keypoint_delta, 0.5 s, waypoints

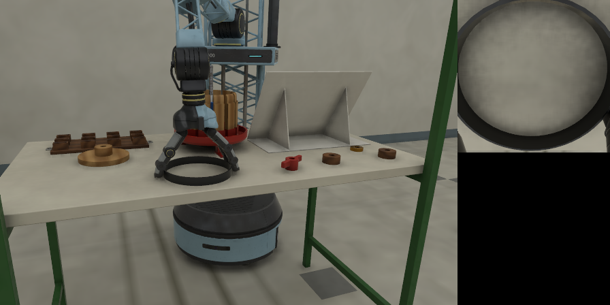R -82 306 909, 4 100 2, 94 -4 34, 152, tips 0 -105 168, 30 101 172, 0 105 169, -30 100 172. Base. Camera 1063, 0 28 96, 100 -2 0

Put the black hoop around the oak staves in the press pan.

R500476500t500524511i500489505m500486507r500489505 B500500500
